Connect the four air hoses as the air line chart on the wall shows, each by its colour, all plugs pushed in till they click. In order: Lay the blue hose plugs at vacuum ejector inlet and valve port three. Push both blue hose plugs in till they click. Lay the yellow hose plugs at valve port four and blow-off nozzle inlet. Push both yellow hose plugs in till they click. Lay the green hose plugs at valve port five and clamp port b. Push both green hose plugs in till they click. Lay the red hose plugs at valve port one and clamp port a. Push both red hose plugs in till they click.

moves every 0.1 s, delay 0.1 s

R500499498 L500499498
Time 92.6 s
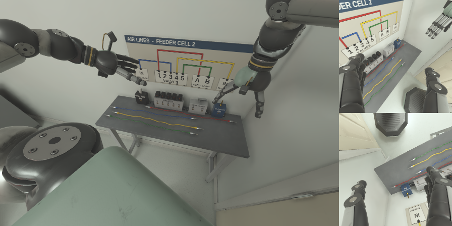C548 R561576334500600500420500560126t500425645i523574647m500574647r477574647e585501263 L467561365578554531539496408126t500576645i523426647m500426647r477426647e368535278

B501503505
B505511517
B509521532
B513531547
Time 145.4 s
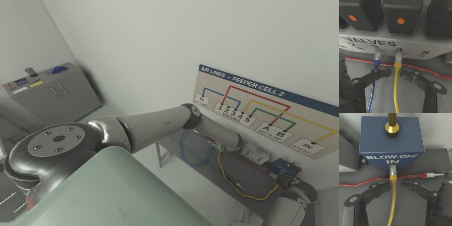C548 R658691297541584537578489439017t500482629i523602630m500517630r477602630e557634228 L589691351523583551583511445016t500518629i523398629m500485630r477398629e514583326

R497494498 L496492497
R496489496 L494485496500499500500
R495484495 L493480494500498500500m500501500
R494479493500502500500 L490475490500494500500m500501500
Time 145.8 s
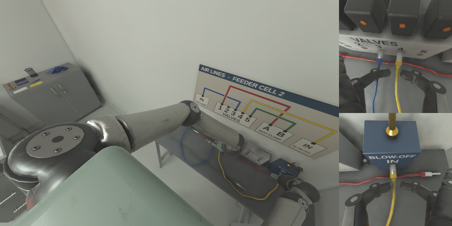C548 R657687295541583537578489439016t500483629i523602630m500516630r477602630e555635227 L588686349523583551583511446017t500518629i523397629m500483630r477397629e513580329

R493477490500505500500 L486472487500490500500
R492476487500508500500 L482472489500487500500
R492476485500510500500 L477476492500484500500
R491479484500512500500e506504479 L472482499500481500500
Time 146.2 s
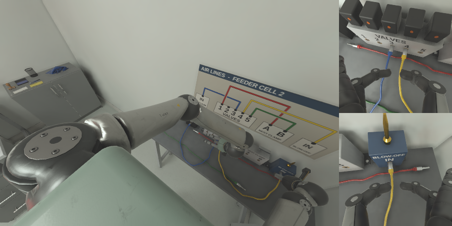C548 R655677290544583533571489431016t500483629i523602630m500516630r477602630e553636222 L580674345514583554592510462016t500518629i523397629m500484630r477397629e512577332

R490482485500514500500e512503475 L468488506500481501500e501494501
R490486489500515500500e519502477 L466493512500481501500e502488503
R490490492500515500500 L465495516500481501500e501485505
R491494495500515500500 L465496519500481501500e499485506
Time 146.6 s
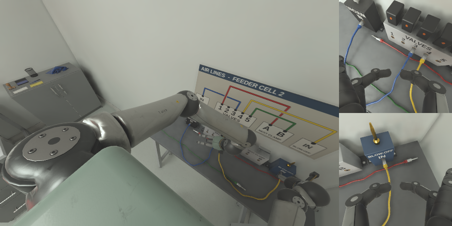C548 R651671285550583523555490417016t500483629i523602630m500516630r477602630e559637212 L567671349498583555599510489016t500518629i523397629m500484630r477397629e512572334

R491495497500515500500 L464496520500481500500e498483507
R491496498499515500500 L463496520500481500500e496484508
R491496498499515500500t500499500 L462497520500482501500t500501500m500499500e495485508
R490496499500514501500e548483503 L461498520500485500500e492483511
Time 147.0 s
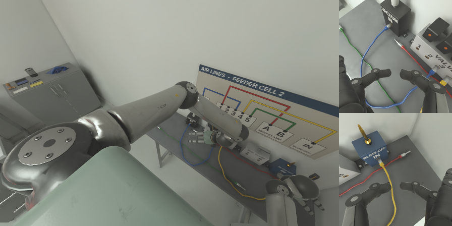C548 R647670284555583511535489407016t500483629i523602630m500516630r477602630e574634209 L551670358483583553598510516016t500518629i523397629m500484630r477397629e510565338

R488497501500513501500m500501500e557475502 L459500520500488500500e485487515
R484499502500512500500t500499500e562467500 L456502521500491501500t500501500m500498500e477494519
R478501502500510500500e555464502 L453506522500493500500m500499500e470499521
R471504501499508501500t500498500m500502500e539471506 L452508523499495500500t500502500m500498500
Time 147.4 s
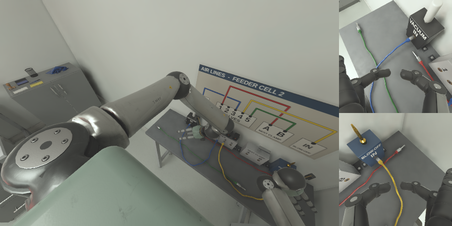C548 R640670284556583502518490402017t500482629i523602630m500517630r477602630e598621208 L532671368475583550595510530019t500519629i523397629m500483630r477397629e500561346

R464505504499506501500t500499500m500501500e524480508 L451508524499496500500t500501500m500500501
R459506507500505501500t500497500m500504500e511489510 L451506522500496500500t500503500m500497500
R456507508500504501500t500499500m500500501e503497511 L449504521500496500500t500501500m500500501
R456508509500504501500t500497500m500503500e498500515 L448504520500496500500t500503500m500497500
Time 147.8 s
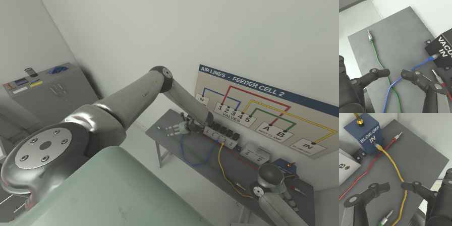C548 R625674286556583496509489401022t500480629i523602630m500519631r477602630e607614211 L512674377472583548593510536022t500521629i523397629m500481631r477397629e484560354

R456511509500504501500t500499500m500501500 L447506520500496500500t500501500m500501500
R460513508500505501500t500496500m500503500 L450508519500495500500t500503500m500497499e458507510
R466514506500506501500m500503500 L453510518500495500500t500501500m500500499e457513507
R471517505500507500500 L458515517500494500500t500503500m500497500e462519503
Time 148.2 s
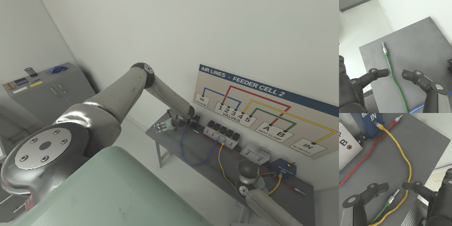C548 R608680289555583492502489401026t500477629i523602630m500521631r477602630e605614220 L490678386469583545590511543025t500522629i523397629m500480630r477397629e466561359

R478519505501507500500 L465520514500493500500e472524499
R483519503501507501500 L473523511501492500500e480525497
R486517501500506501500 L481523509501492500500e490525495
R489513500500504500500 L488518506500493500500m500499500
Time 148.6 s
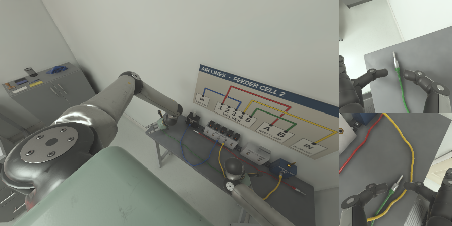C548 R601688291554583487491490401029t500476629i523602630m500523631r477602630e597619226 L479688392464583542584510553029t500524629i523397629m500478631r477397629e456572358

R493508500500503500500 L493512503500495500500
R497503499 L498506500
hold
hold
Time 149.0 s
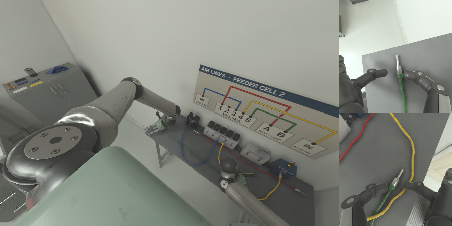C548 R598691292553583485489489401029t500476629i523602630m500523631r477602630e594621227 L477692393462583540582511556030t500525629i523397629m500477631r477397629e457575357

hold
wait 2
R501500499
R502500499 L501499498
hold
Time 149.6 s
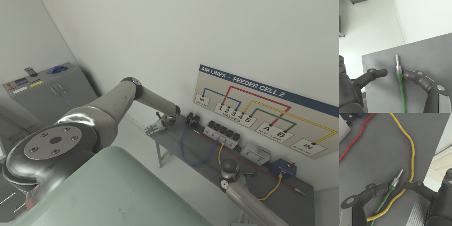C548 R599691292553583485489489401029t500476629i523602630m500523631r477602630e594621227 L477692393462583540582511556030t500525629i523397629m500477631r477397629e457575357

hold
hold
R501503499 L502502498
R503507499 L503505498
R503511500 L504509498
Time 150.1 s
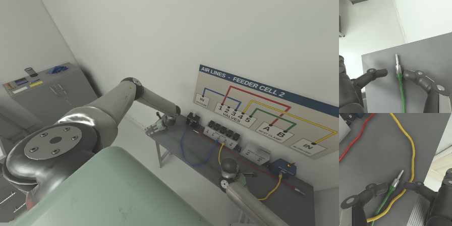C548 R599692292553583485489489401029t500476629i523602630m500523631r477602630e592622226 L477693393462583540582510556030t500525629i523397629m500477631r477397629e458576357

R502513501501500500500 L503511498
R501513500 L502511498
R501510499 L501509498
R500507499 L500507498
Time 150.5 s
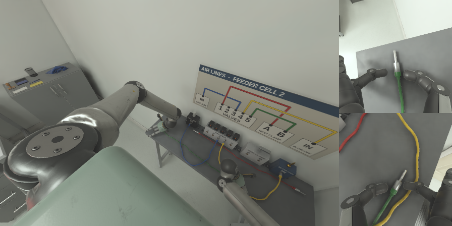C548 R600698292553583485488490401029t500476629i523602630m500523631r477602630e586626225 L478698393462583540582511556030t500525629i523397629m500477631r477397629e461580356

R500506498500500500500 L500504498
hold
hold
Rt500502501m500498500 Lt500498501m500502500
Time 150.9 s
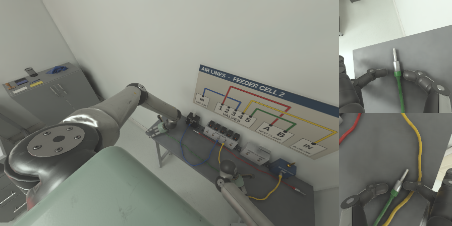C548 R601700293553583485489490401029t500476628i523602630m500523631r477602630e585627225 L479699392462583540582510556030t500525628i523397629m500477631r477397629e461580355

Rt500506501m500495500 Lt500495501m500505500
Lm500505500
Rt500504501m500495500 Lt500496500m500505500
Rt500502501m500495500 Lt500497500m500505500
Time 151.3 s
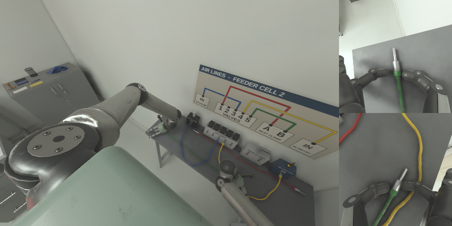C548 R601700293553583486489490401020t500481628i523602630m500519631r477602630e585627225 L479699392462583540582510556022t500521629i523397629m500481631r477397629e461580355

Rt500502501m500495500 Lm500505500
Rm500500499 Lt500497500m500505500
Rt500501499m500495497 Lt500497500m500505500
Rt500508495i500497502m500484490r500498502 Lt500496500m500505500
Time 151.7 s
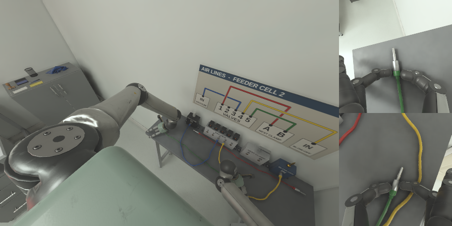C548 R601700293553583486489490401016t500482629i523602630m500516631r477602630e585627225 L479699392462583540582510556014t500518629i523397629m500487631r477397629e461580355

Rt500514491i500494505m500475483r500495504 Lt500496500m500505500
Rt500515490i500493505m500476483r500492507 Lt500498499i500501501m500506497r500501501
Rt500517490i500494505m500477485r500493506 Lt500491494i500505504m500516488r500504503
Ri500494505m500476485r500494505 Lt500485490i500506505m500525479r500506505
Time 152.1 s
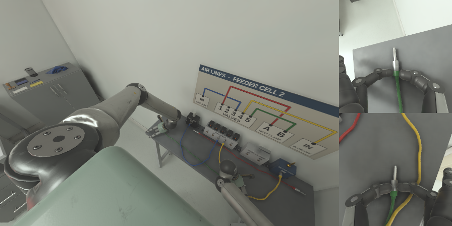C548 R601700292553583485488490401009t500484627i523596634m500511628r477596635e585627225 L479699392462583540582510556010t500516629i523398629m500489631r477398629e461580355

Ri500493504r500494504 Lt500488492i500506505m500521484r500506505
Rt500517489i500493504m500475483 Lt500492495i500506505m500516489r500506505
Ri500495504r500497502 Lt500494497i500506505m500513492r500506505
Ri500493504r500496503 Li500507505r500507505
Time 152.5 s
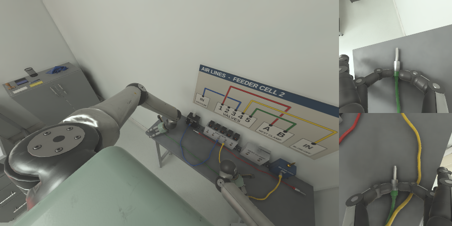C548 R601700292553583485488490401008t500485628i523588640m500511629r477589639e585627226 L479700392462583540582511556008t500515628i523405635m500490630r477404635e461581355

Lt500493496i500507504m500514491
Ri500496502r500498501 Lt500491495i500507504m500517489r500507504
R500499499i500496502r500501500 Lt500490494i500507504m500519486r500507504
Li500507504
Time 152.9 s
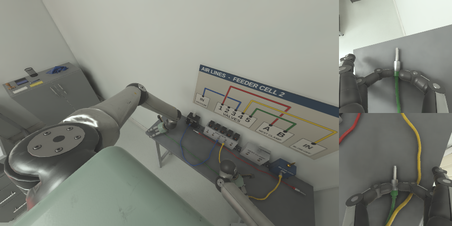C548 R601699293553583485488490401008t500485628i523583643m500511630r477588641e585627226 L479699392462583540582511556008t500516628i523413640m500490631r477406636e461581356

Lt500487493i500507504m500521485
Rt500517488i500497501m500475481r500499500
R500499499r500497502
hold
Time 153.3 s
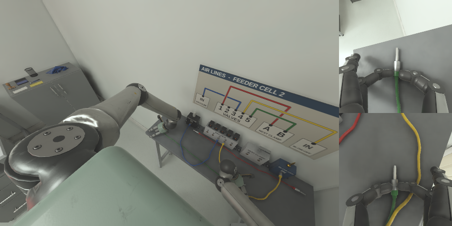C548 R600699293553583485488490401008t500485628i523579645m500511630r477588641e585627226 L479699392462583540582511556008t500515628i523420645m500490631r477407636e461581355

Ri500499500r500495502
Rr500498501
Rt500516489m500476482
Rt500508495m500487493r500499501 Lt500486492m500524482
